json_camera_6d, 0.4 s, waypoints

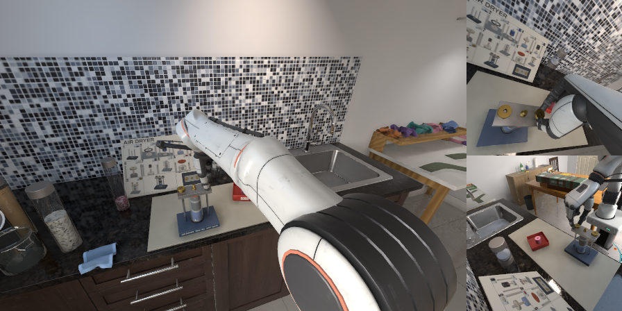R -100 99 731, 0 89 46, 11 -46 88, 7, tips 18 46 176, 23 85 178, 9 64 89, -14 61 79, -31 59 72. Camera 618, 0 -89 -46
{"arm": {"position": [-0.100, 0.099, 0.731], "rotation": [-0.994, -0.053, 0.096, 0.109, -0.461, 0.880], "gripper": 0.007, "thumb": [0.018, 0.046, 0.176], "index": [0.023, 0.085, 0.178], "middle": [0.009, 0.064, 0.089], "ring": [-0.014, 0.061, 0.079], "little": [-0.031, 0.059, 0.072]}}

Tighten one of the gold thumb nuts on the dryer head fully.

{"arm": {"position": [-0.101, 0.099, 0.730], "rotation": [-0.990, -0.067, 0.128, 0.144, -0.461, 0.876], "gripper": 0.000, "thumb": [0.032, 0.071, 0.168], "index": [0.026, 0.063, 0.170], "middle": [0.009, 0.063, 0.089], "ring": [-0.015, 0.061, 0.080], "little": [-0.030, 0.059, 0.072]}}
